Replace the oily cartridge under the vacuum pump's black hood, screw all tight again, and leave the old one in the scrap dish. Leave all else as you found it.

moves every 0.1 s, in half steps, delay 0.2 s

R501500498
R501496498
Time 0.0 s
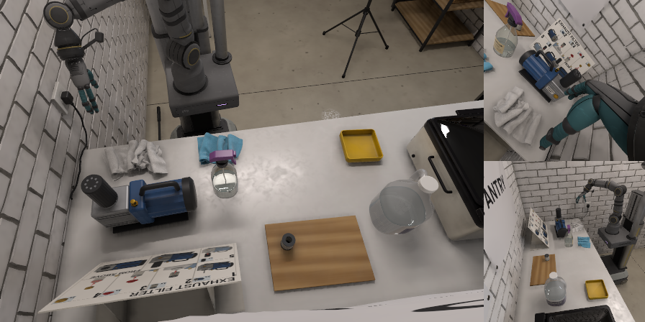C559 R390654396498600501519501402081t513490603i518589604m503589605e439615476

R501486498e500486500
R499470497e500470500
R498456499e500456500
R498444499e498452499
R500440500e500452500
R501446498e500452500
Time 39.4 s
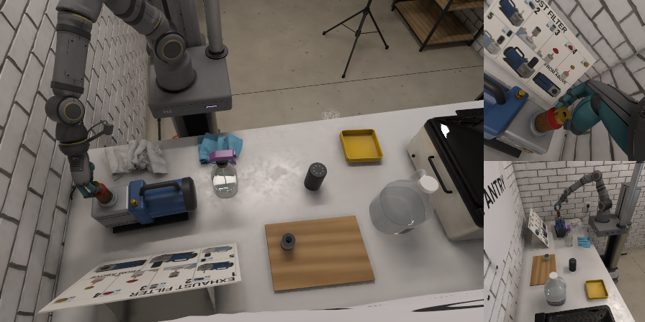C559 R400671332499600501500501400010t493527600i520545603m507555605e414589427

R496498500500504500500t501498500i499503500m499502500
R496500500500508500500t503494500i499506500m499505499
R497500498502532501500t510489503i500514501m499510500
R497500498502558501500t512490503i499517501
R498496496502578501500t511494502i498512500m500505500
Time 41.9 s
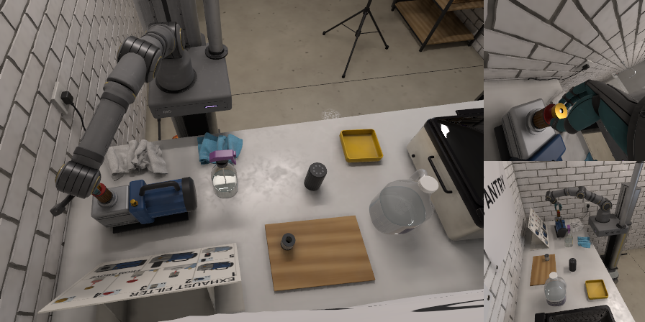C559 R399671336502600501440501580027t513519604i518558605m504558606e438615389

Rt500502500i500498500m500498499
R500500500500478500500t501510498i500493498m500496498
R500500500500440500500t501518494i499486496m500492497
R502498501500404500500t502525491i499482494m500490496e531412562
R502498501500388500500
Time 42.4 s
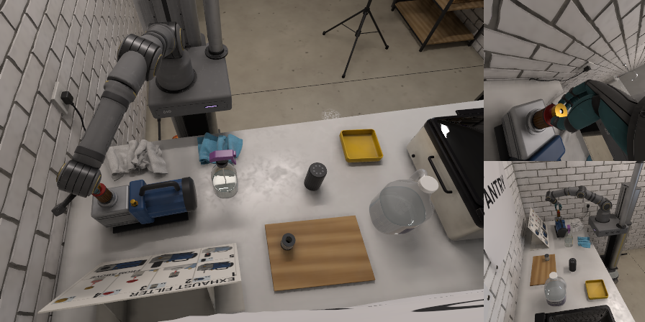C559 R399671336502600501434501575022t513522604i518556605m503556605e439614390

R502498501500404500500t502525491i499483494m501489497
R502500501500442500500i499483494
R502500501
hold
hold
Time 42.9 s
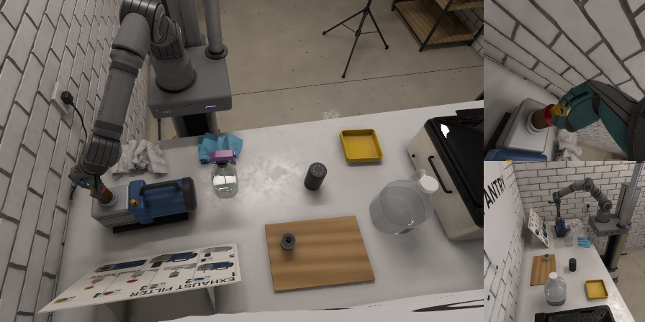C559 R398671335501600501402501519020t514523604i518555605m503554606e444598403

R500498500498460499500t500523491i499484494m500491496
R500498500498420499500t500520493i499486495m500492496
R499498502500390500500t499516495i499489497m500493497
R497498501500386500500
R497498501500390500500t499515496m501494498
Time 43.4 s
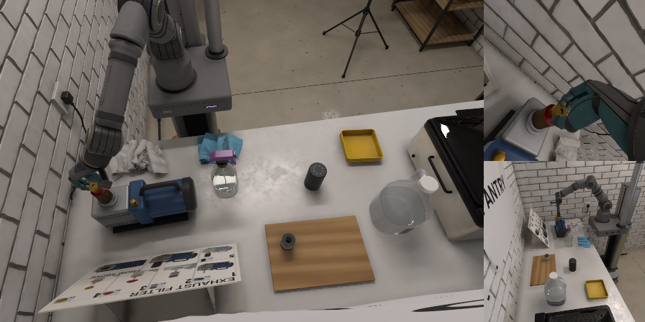C559 R398671335501600501401501488020t514523604i518555605m503554605e443594408

R497498501501398498500
R497498501500408500500
R497498501500416500500t499514496i500490497m501494498
R497498501498424499500
R497498501498428499500t499513496
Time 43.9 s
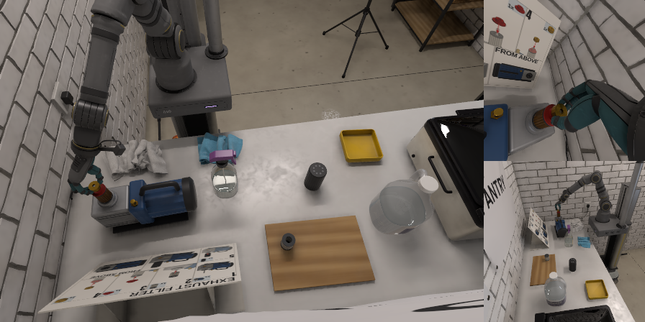C559 R398671333499600502441501419021t513522604i518556605m503555606e435586420

R497500501499430497500
R498500499501430498500
R497500501501428498500
R497498501499422497500e405538512
R497498501499410497500
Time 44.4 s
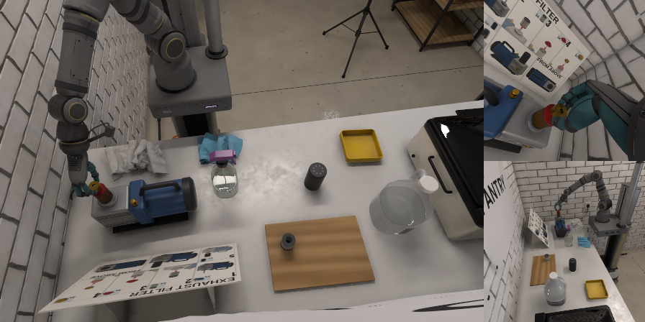C559 R398671332498600502494502400021t512522604i519555605m503555606e419587425

R496500500499400497500
R496500500499392497500t501513497i499491498m500494498
R497500498500386496500
R498500499502384497500
R498500499501384498500
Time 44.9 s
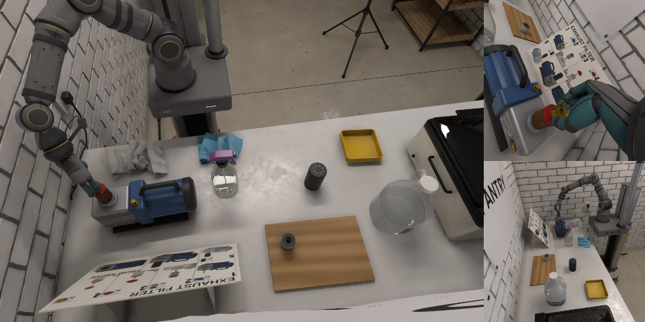C559 R400670332497600500563502423021t512522604i519555605m503555606e399598425

R498500499501384498500
R498500499501390498500t500510498i499493498m501497499
R498500499503424499500t500503499i500498499m500499499
Rt499499500i500500499m500501500
Rt499498500i500501500m500501500
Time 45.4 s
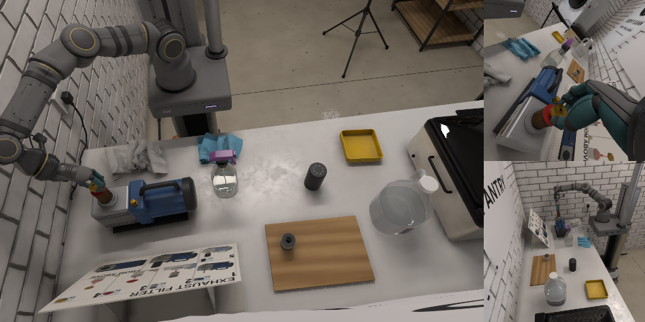C559 R401670333499600498600501501021t514522605i519556606m503554606e395619407

R497500501500506500500t499498500i500501500m500502500
R499500502500540500500t499498500i500502500m500503500
R499500502500578500500t499495500i500506500m500508500
R498500503500606500500t499494500i499508500m500509500
R498500503501614498500t500496500i499506500
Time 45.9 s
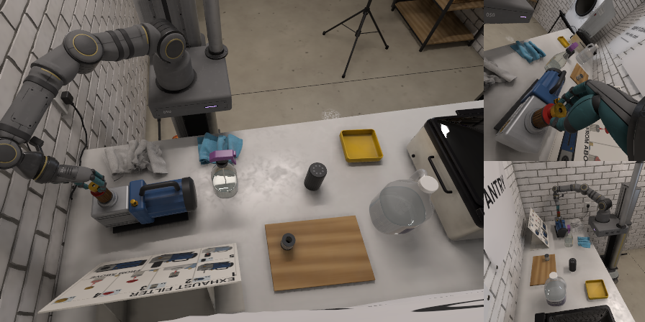C559 R401671332498600499600501496027t513519605i519559606m503557606e396621404

R496498502499616497500t500498500i499502500m500503500
R497498501498616499500
R497498501500616500500
R500498500500614500500
R501500498500610500500
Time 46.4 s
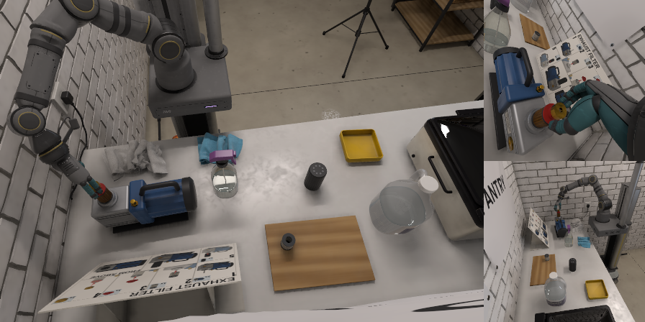C559 R399670332498600500560501420038t513514605i518565606m503565606e397601423

R501498498499606502500
R501498498499596502500
R501494498497588501500
R501496498498584499500
R501496498500584500500
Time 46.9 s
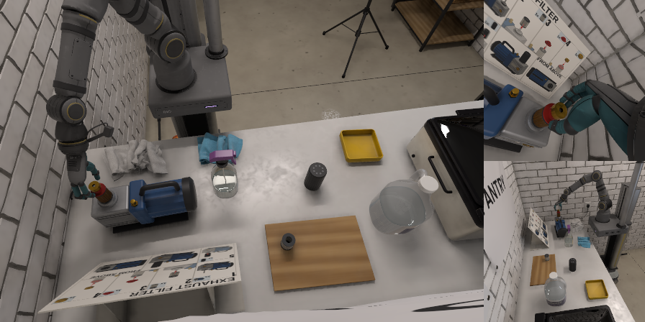C559 R398671333499600502482502402038t513514605i518565606m503565606e418587425

R500498500501588503500
R498498499501598503500
R498500499500608504500
R498500499501614505500e543532442
R501500498502616504500
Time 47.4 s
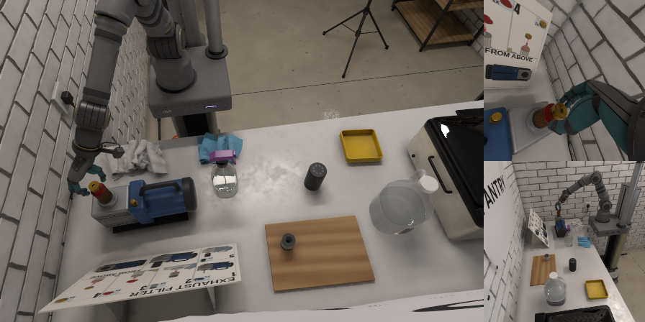C559 R397670334502600502422503437038t513514605i518565606m503565606e436586419

R501500498502616504500
R503500499502614501500
R503500499502614501500
R501502498502614501500
R499502497502614501500
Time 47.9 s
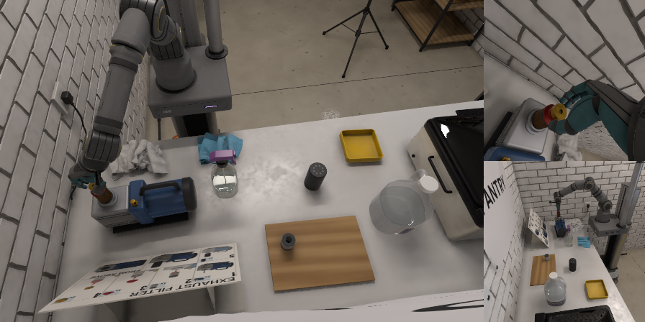C559 R398670335502600500403502522038t513514605i518565606m503565606e444596405

R498502499503598499500t500505500i500495500m500495500
R499500502503560499500t500506500i500494500m500494500
R499500502t500506500i500494500m500494500
R499500502t500505500i500494500m500494500
Rt500504500i500494500m500494500
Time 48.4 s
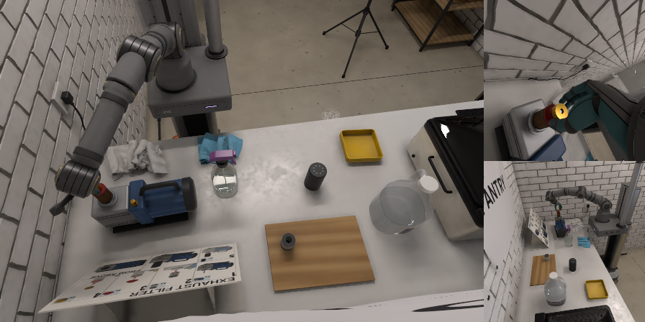C559 R399671336501600500441501581030t513518605i518560606m503560606e438615390

Rt499500500i500494500m500494500
Ri500499500m500494500
Rt500506499i500496499m500498499
Rt501512497i499493497m501498498
Rt501515496i499491497m501498498
R500500500500484500500t501511497i499493498
R500500500500448500500
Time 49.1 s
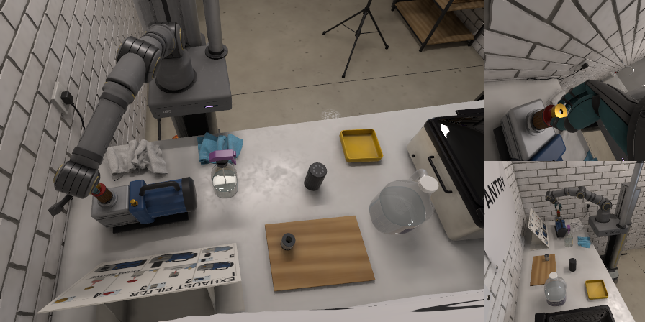C559 R399671336501600500441501581022t513520605i518555606m503555606e438616389

R502498501500412500500m500496499
R502498501500390500500
R502498501500384500500t500512498i500491498
R500498500500382500500t500513497i500490497m500496498
R500498500500382500500t500514496
